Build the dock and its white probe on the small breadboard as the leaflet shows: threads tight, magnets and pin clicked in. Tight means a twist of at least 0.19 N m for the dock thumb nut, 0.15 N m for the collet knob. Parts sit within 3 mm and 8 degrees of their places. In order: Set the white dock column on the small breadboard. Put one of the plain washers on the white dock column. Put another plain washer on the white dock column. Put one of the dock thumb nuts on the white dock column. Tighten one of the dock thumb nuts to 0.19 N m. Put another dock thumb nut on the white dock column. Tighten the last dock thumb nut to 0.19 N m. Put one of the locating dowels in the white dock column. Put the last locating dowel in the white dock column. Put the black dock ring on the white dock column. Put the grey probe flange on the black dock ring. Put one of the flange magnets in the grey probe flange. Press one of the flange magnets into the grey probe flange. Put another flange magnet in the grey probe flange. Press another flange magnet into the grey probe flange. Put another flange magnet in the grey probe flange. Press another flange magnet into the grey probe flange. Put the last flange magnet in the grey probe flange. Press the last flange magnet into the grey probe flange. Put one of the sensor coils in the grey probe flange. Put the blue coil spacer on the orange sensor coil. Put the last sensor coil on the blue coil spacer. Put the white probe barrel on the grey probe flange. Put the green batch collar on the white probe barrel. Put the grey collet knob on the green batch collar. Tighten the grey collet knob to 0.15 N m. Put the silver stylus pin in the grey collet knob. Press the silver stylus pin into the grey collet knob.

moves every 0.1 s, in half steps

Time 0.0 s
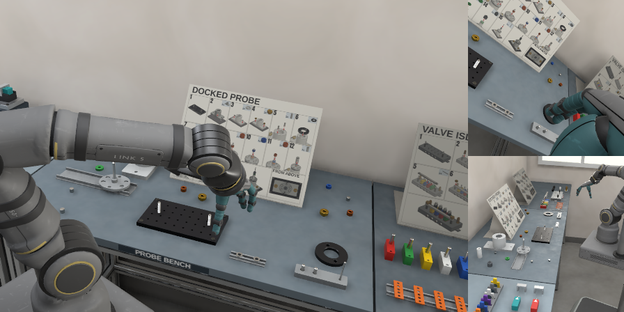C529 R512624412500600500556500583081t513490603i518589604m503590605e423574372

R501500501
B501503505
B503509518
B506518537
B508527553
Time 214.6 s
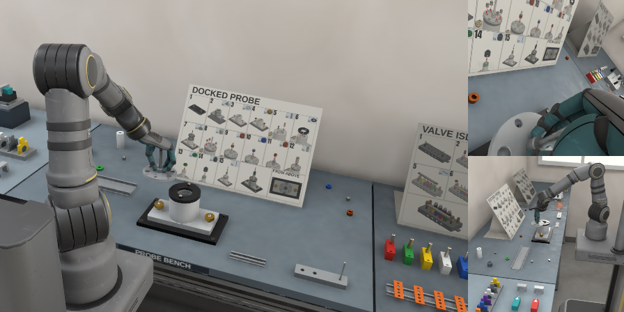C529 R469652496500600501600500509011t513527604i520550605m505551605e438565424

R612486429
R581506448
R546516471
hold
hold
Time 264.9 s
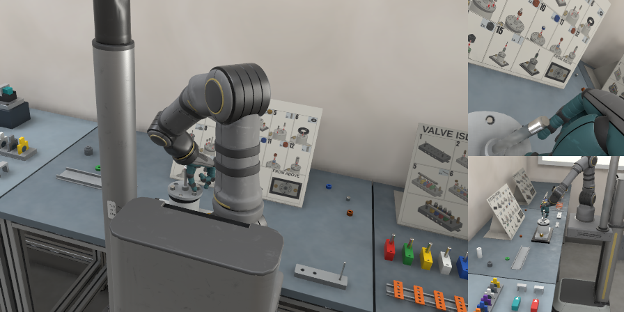C529 R494655483500600501586500552012t513522604i512556606m506537562e509563413

R525434516500496500500t500496500
R549420532500490500500t500499500
R582436555500484500500t500501500
R611464574500478500500
R630490589499474498500
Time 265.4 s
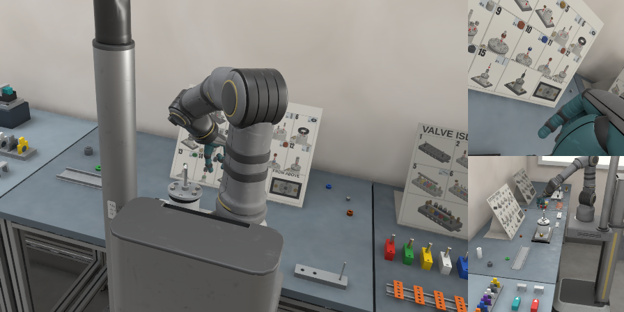C529 R506643491499600500581500559014t513521604i512557606m506537562e515563408

R639504593500470500500
R644510593500470500500
R646510589502470499500
R651512584502470499500
R652512579502470499500
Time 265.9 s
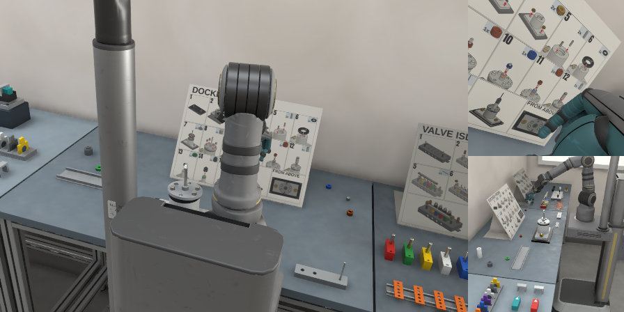C529 R533645508499600499568502574013t513521604i512557606m506537562e513564415

R658510573504470498500
R663510569504470498500
R666510562504470498500
R667512555504470498500
R666514546502470499500
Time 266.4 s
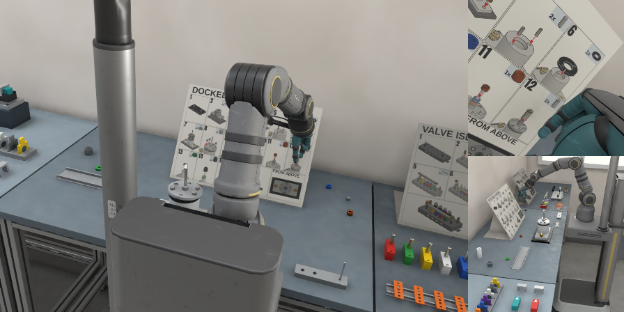C529 R561647519500600499553501585013t513521604i512557606m506537562e516568432

R668514541503470501500
R668514536503470501500
R667518535503470501500
R658536530503470501500
R644562526503474501500
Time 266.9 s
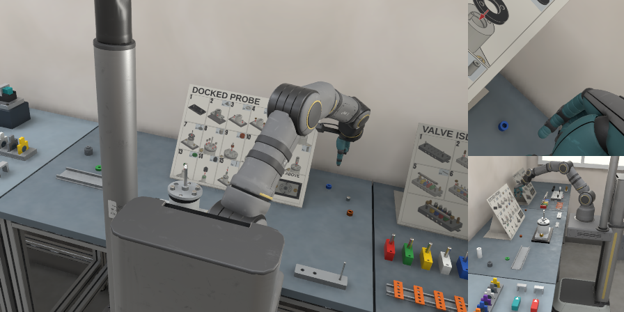C529 R596651526500600498534501594013t513521604i512557606m506537562e538581443

R608594519503480501500
R573616513503488501500
R536614508
R515596503
R504562500
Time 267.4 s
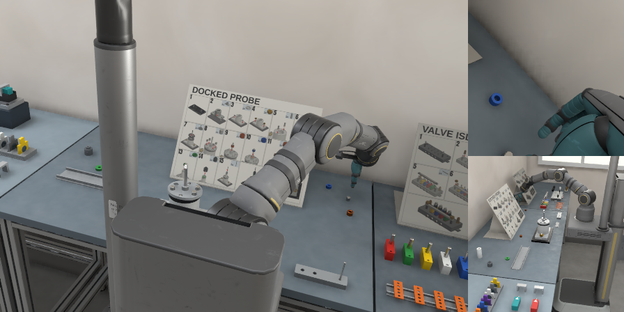C529 R608669528500600499527501596013t513521604i512557606m506537562e553598448

hold
hold
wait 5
R498500501
hold
hold
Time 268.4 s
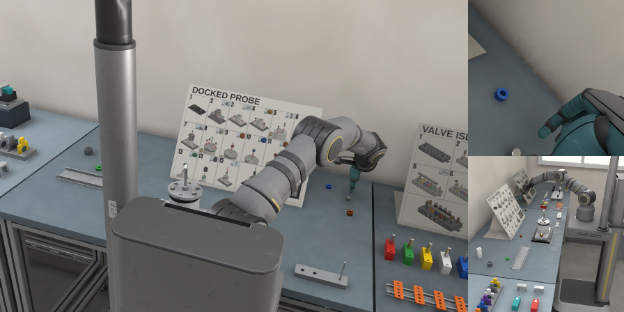C529 R607673528500600500527500596013t513521604i512557606m506537562e554599448

hold
hold
R500524500500498500500
R501548502
R501562502
R501558502
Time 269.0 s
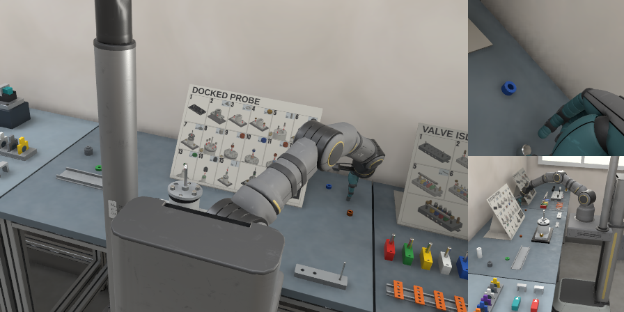C529 R607679528500600500526500597013t513521604i512557606m506537562e555602449

R500538500
hold
hold
hold
hold
Rt500503500i500495499
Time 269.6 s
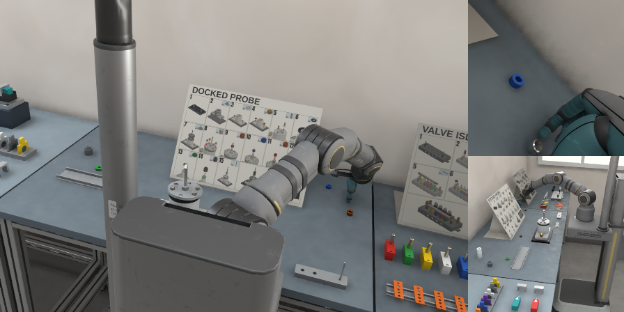C529 R607684528500600500526500597013t513521604i512557606m506537562e556604449

Rt500505500i501493499
hold
Rt500504500
Rt500501500i500501500
Rt500504499i500497499
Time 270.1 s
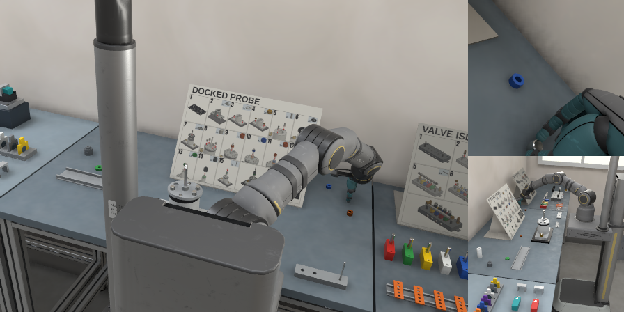C529 R607684528500600500526500597005t513526604i513551605m506537562e556604449

Rt500501500i500500501
Rt500502500i500499500
Rt500505499i500496499m500500499
Rt500510497i501491497m500500497
hold
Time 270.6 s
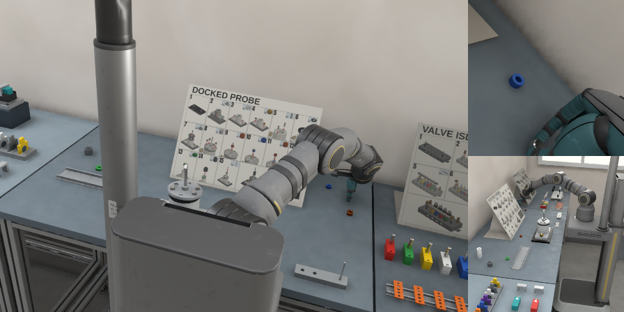C529 R607684528500600500526500597001t513529604i513550605m506537561e556604449

Rt501508498m500500497
Rm500500497
hold
Rm500500497
hold
hold
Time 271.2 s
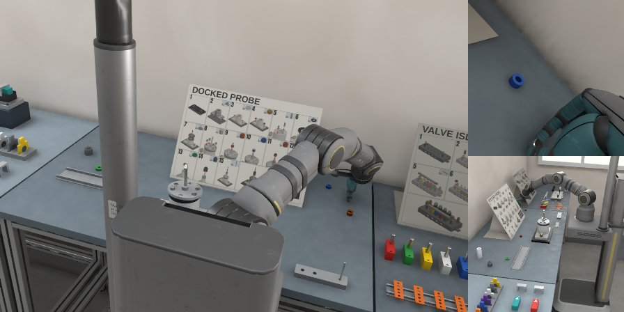C529 R607684528500600500526500597001t513530604i513549605m506537555e556604449

R500474500m500500498e489486501
R500444500e484472500
R500402500e475456495
R500372500m500501498
R500348500
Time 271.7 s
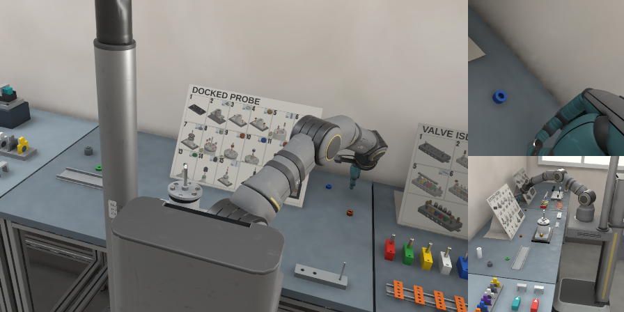C529 R607669529500600500526500597001t513530604i513549605m506538553e553599449

R496336500
R482334496500502500500
R459342495500506500500
R417372490500512500500
R380410485500516500500
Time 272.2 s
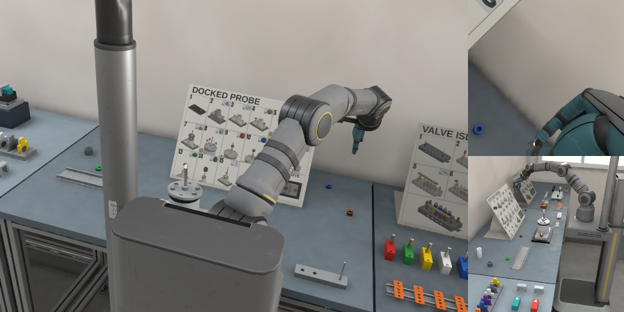C529 R600640528500600500529500596001t513530604i513549605m506538552e545587445

R350450484498520501500
R336480480498522501500
R331496478498524501500
R328504477500524500500
R329506474500524500500
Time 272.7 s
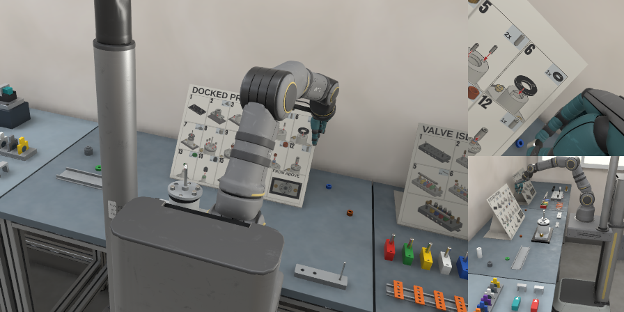C529 R569636524501600500544500590001t513530604i513549605m506538552e524571435

R329508470500524500500
R332508464499524503500
R334508458499524503500
R335506451499524503500
R336506446498524501500
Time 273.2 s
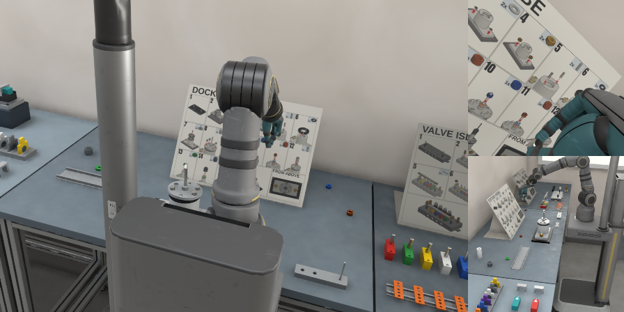C529 R536638517500600500557500582001t513530604i513549605m506538552e512565422

R340506439500526500500
R342506436500526500500
R346506431500526500500
R346506426500526500500
R347506424500524500500
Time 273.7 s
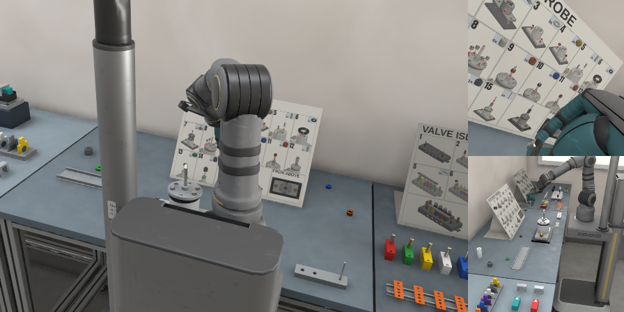C529 R505639504500600500570500571001t513530604i513549605m506538552e511564414

R348510421498524501500
R357524425498522501500
R372540433498522501500
R410558451
R445562471498510501500
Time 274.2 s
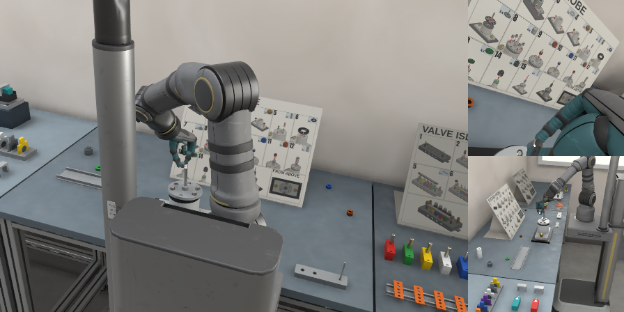C529 R480645492501600501579499561001t513530604i513549605m506538552e505564416

R476550486
hold
hold
hold
hold
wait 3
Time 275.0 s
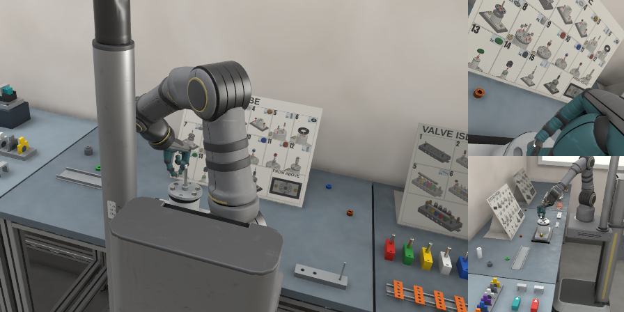C529 R478650491500600500580500560001t513530604i513549605m506538552e501565419

hold
R504500503
hold
hold
R503498501
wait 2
R502510499
R502522499
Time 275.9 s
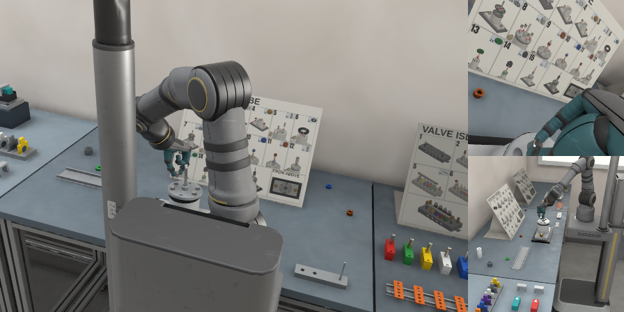C529 R478651491500600500580500560001t513530604i513549605m506538552e501565419

R502530499
R502532499503500501500
R502528499
R502524499
hold
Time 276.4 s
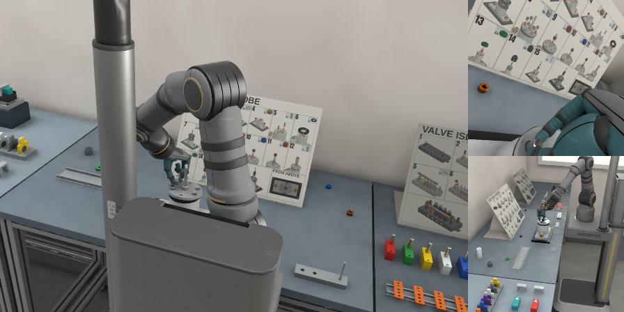C529 R478657490500600501580499560001t513530604i513549605m506538552e500566421

hold
R503502501
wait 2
Rt500504499i501496499
Rt500501500i500500501
Rt500499500i500501500
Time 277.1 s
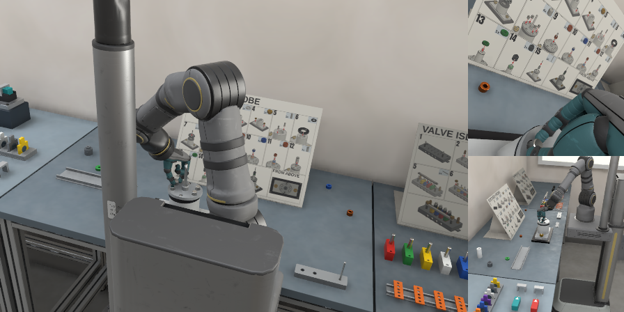C529 R478657491500600501580500560002t513529604i513550605m506538552e499566421

Rt500498500i500502500
Rt500498500i500503500
Rt500497500i500503500
Rt500496500i499504500
hold
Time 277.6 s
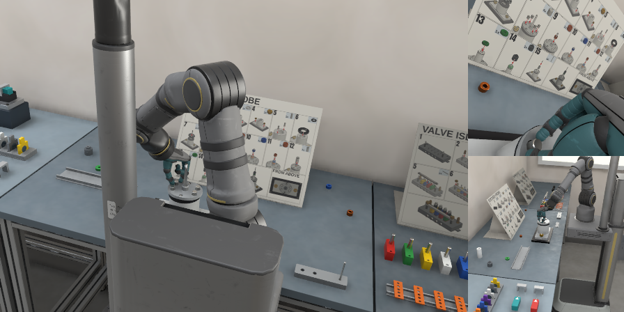C529 R478657491500600501580499560006t513527604i513552605m506538552e499566421

Rt500497500i499503500
Rt500497500
Ri500502500
hold
R503494501t500499500
R503480501m499499510
R505472504t500503500i500498500
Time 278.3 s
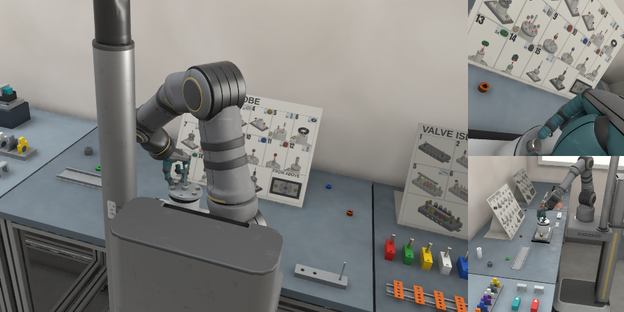C529 R478657491500600501580499560011t513523604i513556605m506537554e500566421

R511474508t500508499i501493499m500499505
R517486514t500500501i500500501m500500503
R522496515t500497501i500502501
R519502515
R514508508
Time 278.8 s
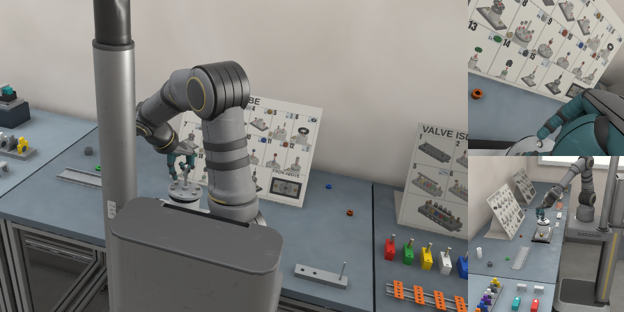C529 R481654493500600501580500560009t513524605i513555606m505536562e501566420

R507512505
R504516503
R503514501
hold
hold
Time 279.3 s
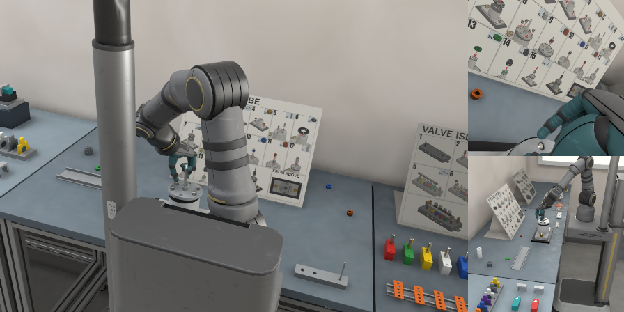C529 R481655493499600501580500560010t513523605i513556606m505536562e501566421

Rt499500500
R503510501499500498500
hold
Rt499500500
R503502501
R503490501
R503482501
hold
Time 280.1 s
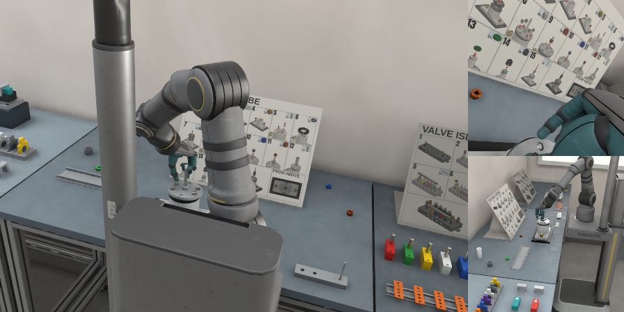C529 R481655493500600501580500560010t513523604i513556606m505536562e501566420

hold
hold
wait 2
Rt500499500i500502500m500500501
Rt500492502i500510502m500500509
Rt500480501i503521501m499512529
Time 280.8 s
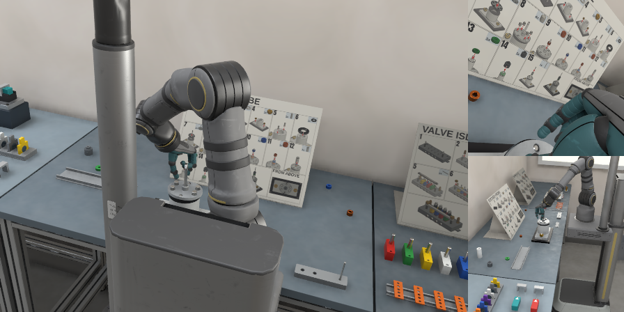C529 R481653493500600501580499560014t512521605i513559606m505536565e501566420

Rt501475500i503522500m499531539
Rt501475497i505520497m500549531
Ri505514497m501538514
Rt500491498i504509498m501521502
Rm501511499
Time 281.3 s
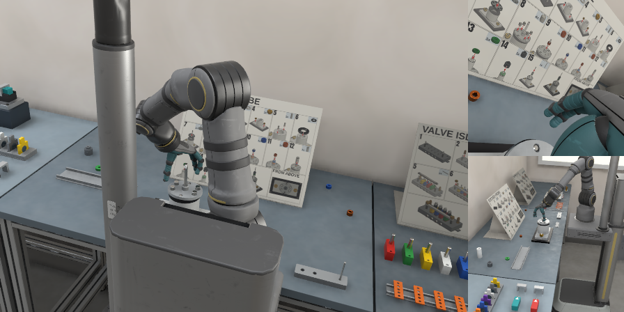C529 R481653493500600501580499560079t513492604i519586605m505581606e501566420

hold
R504498503t500506501i500495501m500497500
R503494514500498500500t500512501i500490501m500488500
R502494529500496500500t500514501i500488501m500487501
R500510555500492500500t500512500i500489500m500488500
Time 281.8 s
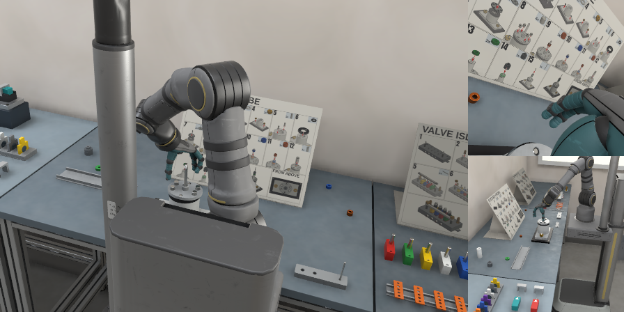C529 R481653494500600501580499560070t513498605i520581606m505580605e501566420

R499534578498490501500t500512500i500489500m500488500
R498560597498488501500t500513500i500490500m500488500
R497576608498486501500t500511500i500489500m500490500
R499582607500486500500t500504500i500496500m500495500
R500580600500486500500t500503500i500494500m500497500e454560579
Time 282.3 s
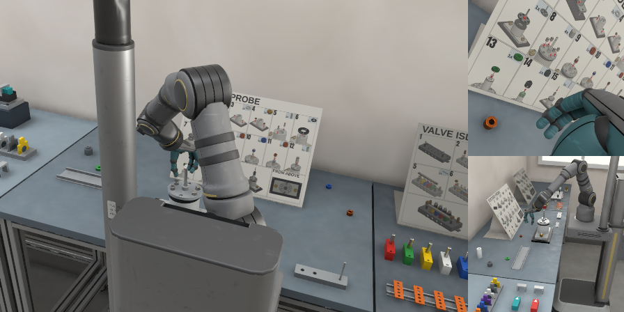C529 R481662512500600499575500567035t513516605i520564606m505562605e494573434

R501570581i500498500
R500558559503492501500t500506499i500496499m500496499
R501538536t500501500m500499500
R502522517i500499500
hold
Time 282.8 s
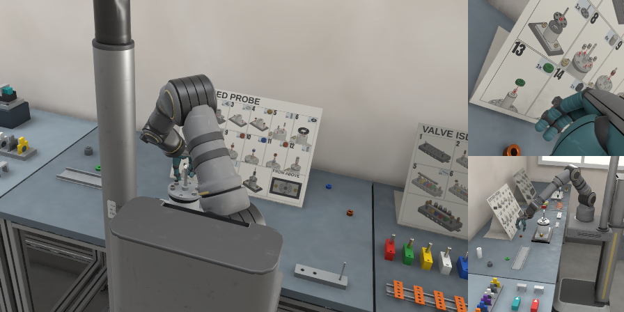C529 R481673523500600500571500570028t513519604i520560605m505560605e488581443

hold
hold
hold
R501524502
R499548503
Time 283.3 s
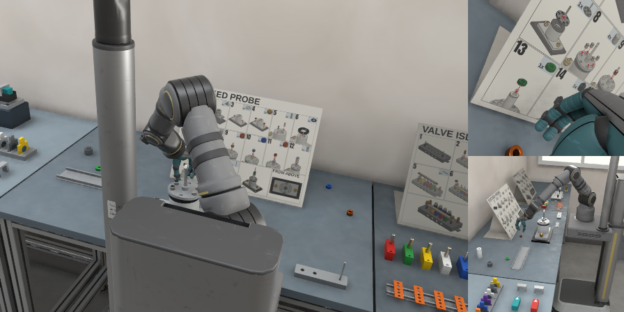C529 R481675523500600500571500570030t513518605i520560605m505560605e488581444

R499562503498500501500
R500558500
R502538499
hold
hold
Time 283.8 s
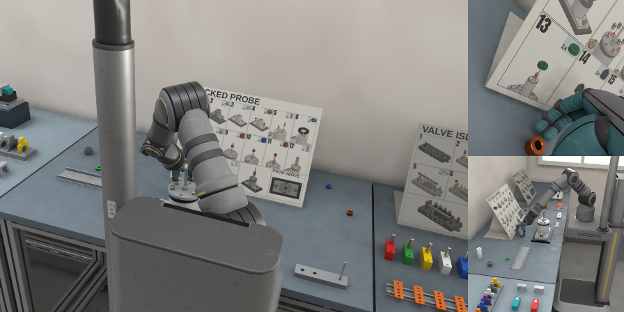C529 R480684524500600499571501570030t513518605i520560605m505560605e485586447

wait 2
Rt500503500i500497500m500497500
Rt500505500i500495500m500495500
Rt500505500i500495500m500495500
Rt500505500i500494500m500495500
Rt500505500i500494500m500495500
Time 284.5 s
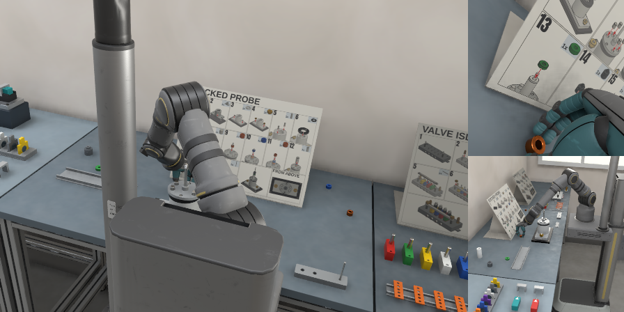C529 R480684524500600499571501570019t513523605i520555606m505555605e485586447

Rt500504500i500494500m500495500
Rt500505500i500494500m500495500
Rt500500499i500499500m500494500
Rt500503499i499497499m500499499
Rt500507498i499496498m500498498
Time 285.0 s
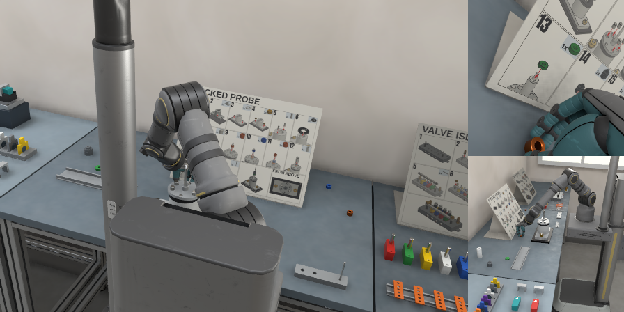C529 R480684524500600499571501570012t513525605i520550606m505549606e485586447

Rt501512497i499494498m500497498
Rt501510498i499496499m500497499
hold
Ri499495498m500496498
Ri499494498
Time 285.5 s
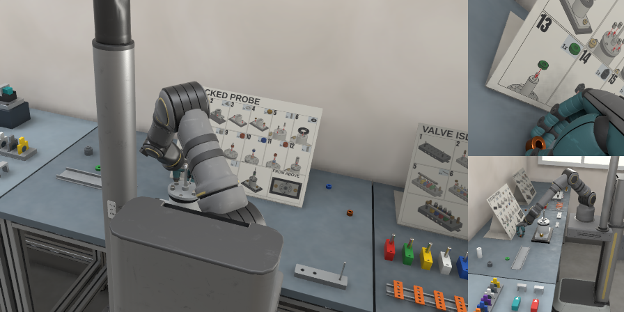C529 R480684524500600499571501570010t513527605i520550606m505550605e485586447

Rt501509497
hold
hold
R503478501t501510497
R502452499
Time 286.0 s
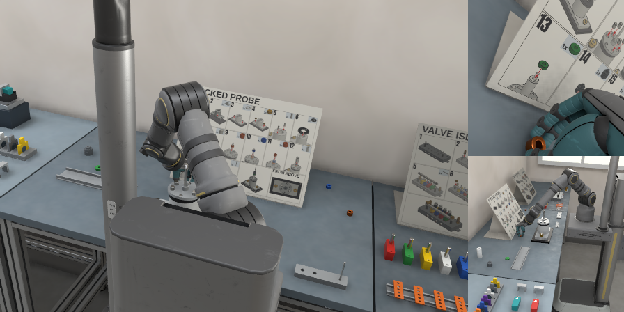C529 R480684524500600499571501570010t513527604i520550606m505550605e485586447

R503416494
R505390484m500495498
R508376459
R510374435t501511497i499494498
R513378411m499495498
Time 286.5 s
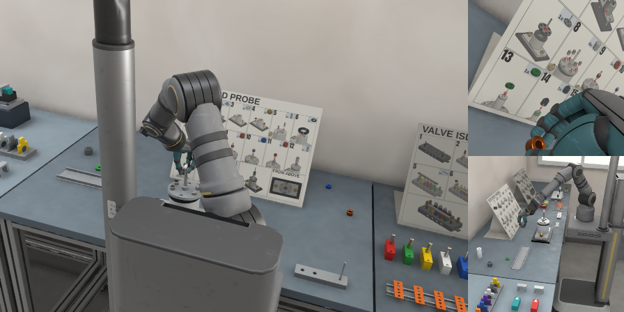C529 R481664519499600500571500570010t513527604i521550606m506550605e492576438

R514384397
R515388389
R516392387
R516398391
R516410396
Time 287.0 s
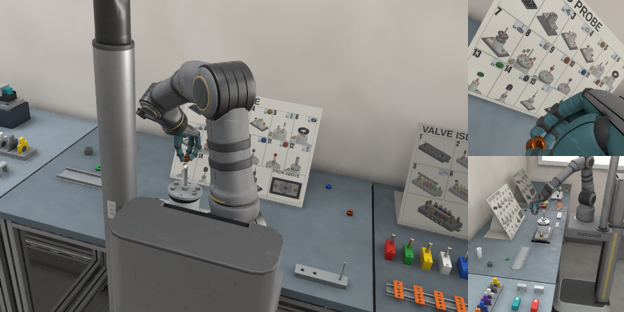C529 R483643499499600500571500570009t513528604i521549606m505550605e505564417

R512436414
R511462433
R508484459
hold
hold
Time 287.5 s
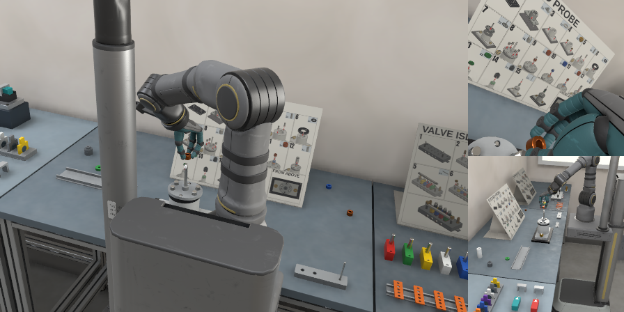C529 R485634486500600500571500570009t513528604i521549606m505550605e514563406

hold
hold
R500510500501500502500
R499522498501500506500
R499528498
R500532500
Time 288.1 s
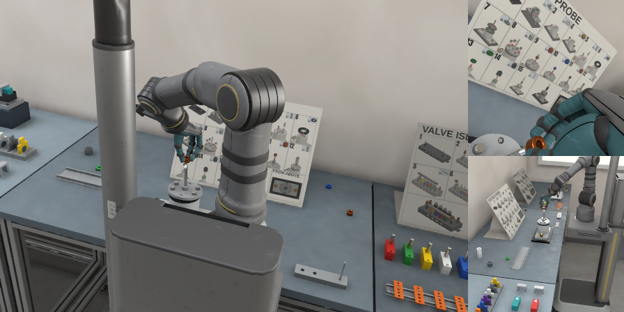C529 R484637486498600500571502570009t513528604i521549606m505550605e514563406

R502538499
R501550502501500502500
R503564501
R503570501
R502566499
